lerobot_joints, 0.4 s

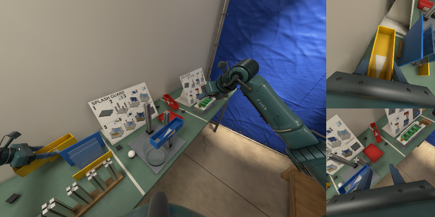R joints 58 40 -33 105 -129 93 25, 575 -224 342, 62 16 -77, 24 -97 0, 48. L joints 8 50 21 62 -96 77 -73, 459 568 102, 60 -40 -69, -56 -83 0, 54. Torso joints 481. Base. Camera 117 -2 605, 81 -2 -58, -3 -100 0
{"right_j1.pos": 58.4, "right_j2.pos": 39.8, "right_j3.pos": -33.3, "right_j4.pos": 105.3, "right_j5.pos": -128.7, "right_j6.pos": 92.7, "right_j7.pos": 25.2, "right_grip.pos": 44, "left_j1.pos": 8.1, "left_j2.pos": 49.5, "left_j3.pos": 21.5, "left_j4.pos": 61.7, "left_j5.pos": -95.9, "left_j6.pos": 77.3, "left_j7.pos": -73.1, "left_grip.pos": 49, "t1.pos": 481.1, "forward.pos": 0.0, "left.pos": 0.0, "turn_left.pos": 0.0}

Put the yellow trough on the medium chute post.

{"right_j1.pos": 58.3, "right_j2.pos": 39.9, "right_j3.pos": -33.3, "right_j4.pos": 105.4, "right_j5.pos": -128.8, "right_j6.pos": 92.6, "right_j7.pos": 25.3, "right_grip.pos": 44, "left_j1.pos": 0.3, "left_j2.pos": 52.5, "left_j3.pos": 29.3, "left_j4.pos": 81.5, "left_j5.pos": -94.6, "left_j6.pos": 82.1, "left_j7.pos": -56.6, "left_grip.pos": 40, "t1.pos": 482.0, "forward.pos": 0.0, "left.pos": 0.0, "turn_left.pos": 0.0}
